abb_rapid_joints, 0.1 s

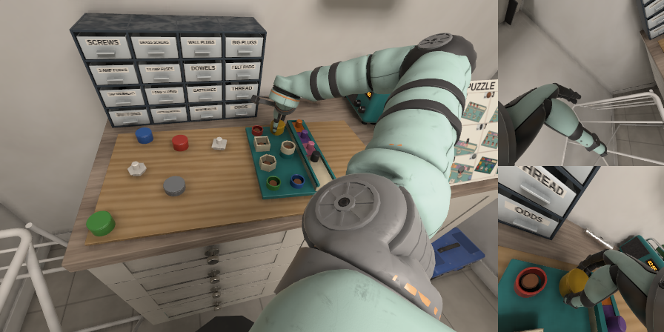R joints 58 110 -81 102 -139 64 -93, 384 -635 56, 8 0 -100, 28 -96 3, 41, tips 12 11 105, 20 64 105, 5 65 105. L joints 115 76 -69 105 125 -108 91, 480 201 369, 0 0 -100, -100 0 0, 81, tips 13 10 103, 18 -89 104, 3 -90 105. Torso joints 272. Base. Head -52 42. Camera 93 -67 491, 39 -58 -71, -78 -62 7
T_ROB_R: MoveAbsJ [57.7,110.1,-81.4,102.3,-139.0,63.9,-93.0], vmax, fine, tool0;
T_ROB_R: g_MoveTo 40.7;
T_ROB_R: Set_thumb [12.4,11.0,104.7];
T_ROB_R: Set_index [20.2,63.9,105.2];
T_ROB_R: Set_middle [4.9,64.6,105.2];
T_ROB_L: MoveAbsJ [115.1,75.5,-68.5,105.0,125.3,-107.8,91.1], vmax, fine, tool0;
T_ROB_L: g_MoveTo 80.6;
T_ROB_L: Set_thumb [12.7,10.3,103.3];
T_ROB_L: Set_index [17.8,-89.0,104.3];
T_ROB_L: Set_middle [3.4,-89.5,105.2];
Set_torso [271.6];
Set_base [0.0,0.0,0.0];
Set_head [-51.5,42.3];

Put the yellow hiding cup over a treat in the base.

T_ROB_R: MoveAbsJ [57.0,109.3,-81.8,101.9,-139.7,63.2,-91.7], vmax, fine, tool0;
T_ROB_R: g_MoveTo 25.4;
T_ROB_R: Set_thumb [12.7,23.5,103.4];
T_ROB_R: Set_index [19.0,59.9,105.2];
T_ROB_R: Set_middle [4.9,57.5,104.2];
T_ROB_L: MoveAbsJ [115.1,75.5,-68.5,104.9,125.3,-107.8,91.1], vmax, fine, tool0;
Set_head [-51.4,42.2];
